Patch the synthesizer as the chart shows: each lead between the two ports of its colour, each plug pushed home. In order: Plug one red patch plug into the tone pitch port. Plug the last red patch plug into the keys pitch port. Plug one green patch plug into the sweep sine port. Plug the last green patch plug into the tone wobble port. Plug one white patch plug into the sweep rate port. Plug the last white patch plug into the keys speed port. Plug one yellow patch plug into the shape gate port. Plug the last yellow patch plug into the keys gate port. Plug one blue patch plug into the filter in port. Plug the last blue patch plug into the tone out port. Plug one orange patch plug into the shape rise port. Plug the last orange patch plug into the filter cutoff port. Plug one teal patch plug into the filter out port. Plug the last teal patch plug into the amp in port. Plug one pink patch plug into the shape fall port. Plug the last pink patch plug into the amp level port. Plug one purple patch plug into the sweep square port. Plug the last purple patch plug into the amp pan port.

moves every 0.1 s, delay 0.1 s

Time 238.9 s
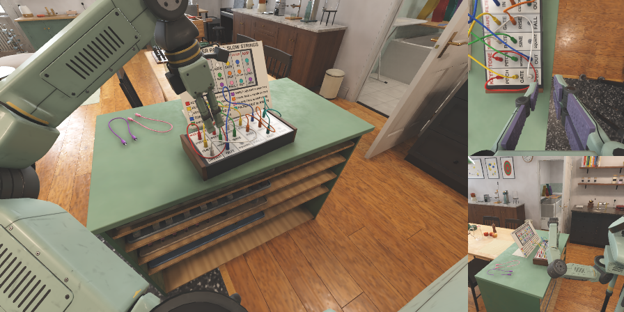C542 R485562350523597513550500414024e416548286 E474543

B501501500
B505505500
B512511500
B520518500
B527524500
B533529500
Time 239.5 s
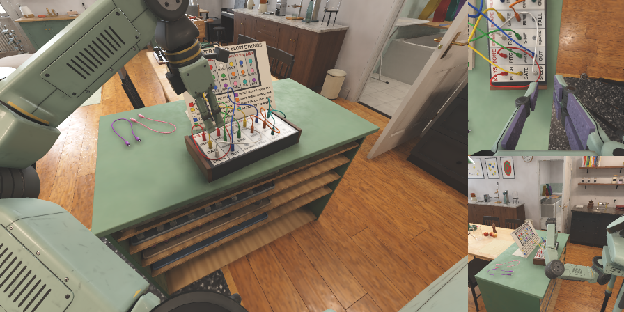C542 R485562350522597513550500414024e416548286 E474543

B537533500
B542538500
B545541500
B547542500
B546542500
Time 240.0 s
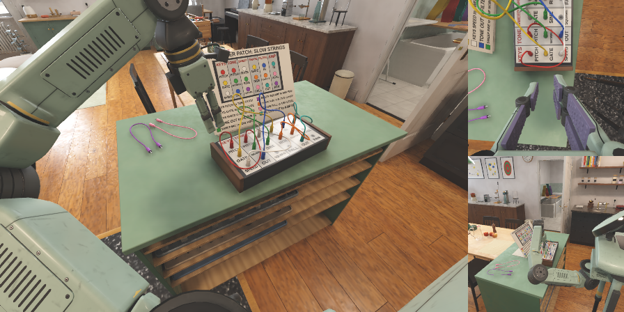C542 R485562350522597513550500414024e416548286 E474543

B545541500
B543539500
B540535500
B535531500
B531527500
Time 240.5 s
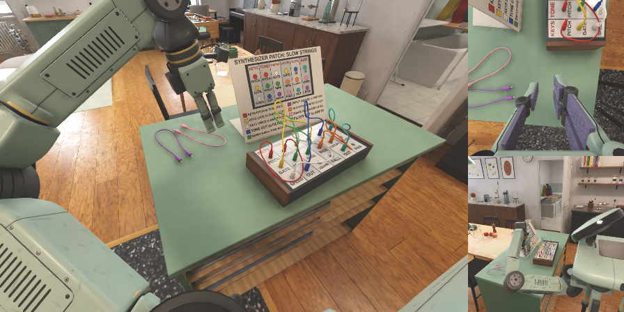C542 R485562350523597513550500414024e417548286 E474543

B524522500
B517516500
B509509500
hold
hold
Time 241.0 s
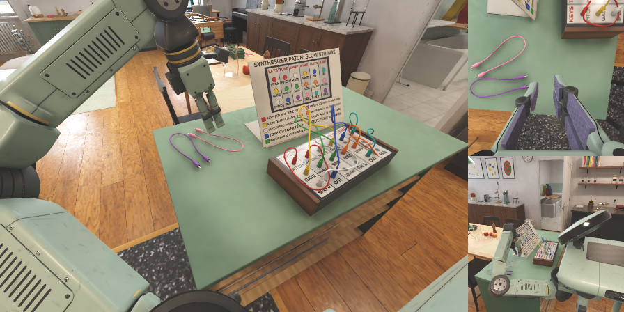C542 R485562350523597513550500414024e417548286 E474543

hold
hold
hold
hold
R499504505500501501500
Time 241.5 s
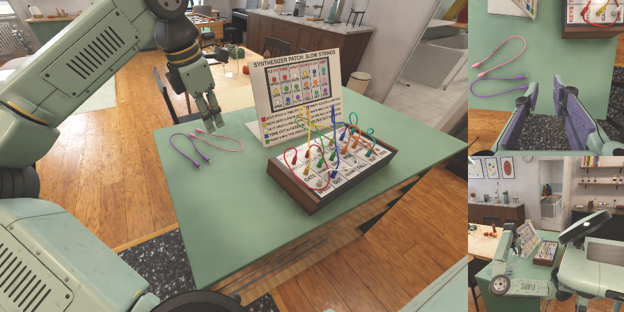C542 R485562350522597513550500414024e416548286 E474543

R498509512499503502500
R497517521498505502500
R495523528498507503500
R494530536498509504500e511504519
R492534541499511505500e513500519
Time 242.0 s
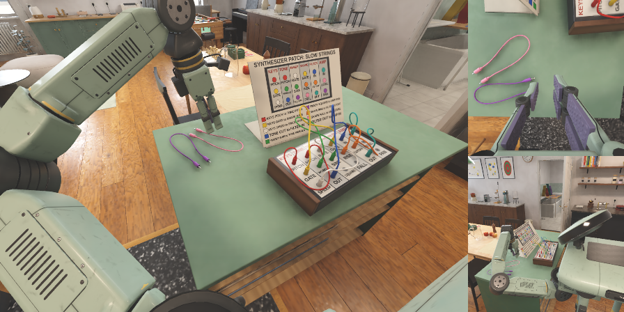C542 R483570360519598508543499410024e419550292 E474543

R490534542500513504500e513507521
R488534542500514504500e515513525
R487534543500516504500
R486533544500518504500
R483530545500522505500
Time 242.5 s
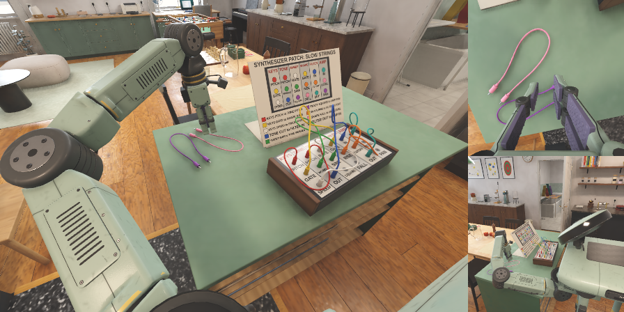C542 R477588383514599502518499402024e427555305 E474543

R481527546501525507500
R479520545502527507500
R478512543503528507500
R479504538504527507500
R482499533504524506500
